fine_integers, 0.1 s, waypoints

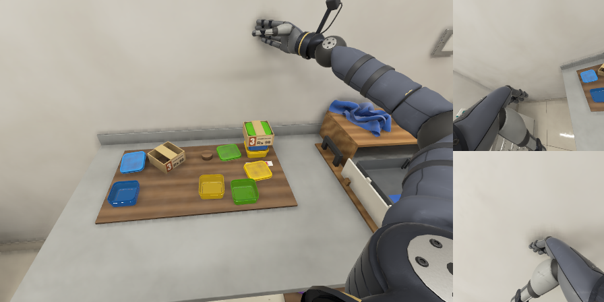R 654 -526 439, 72 70 5, 70 -72 3, 96, tips 15 -12 123, 21 106 124, 4 106 125, -13 107 122, -28 104 102. L 575 250 467, 0 0 -100, -100 0 0, 96, tips 15 12 123, 21 -106 124, 4 -106 125, -13 -107 122, -28 -104 102. Base. Head -34 40. Camera 120 -48 563, 63 -43 -64, -56 -83 0
65433,-52601,43868,-17199,-7329,-18268,9600,1500,-1199,12308,2109,10568,12423,399,10602,12534,-1252,10670,12162,-2813,10436,10222,57507,24970,46709,22219,-22200,-7,9600,1504,1199,12309,2111,-10565,12424,400,-10619,12530,-1255,-10691,12154,-2815,-10436,10223,0,0,0,-5993,6977

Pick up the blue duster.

58884,-67505,42868,-16093,-677,-21917,9600,1493,-1193,12310,2112,10562,12425,407,10728,12505,-1256,10666,12164,-2816,10434,10224,57492,24939,46771,22219,-22202,-5,9600,1504,1197,12309,2111,-10565,12424,400,-10619,12530,-1255,-10691,12154,-2816,-10436,10223,-25,0,-1,-5963,6940
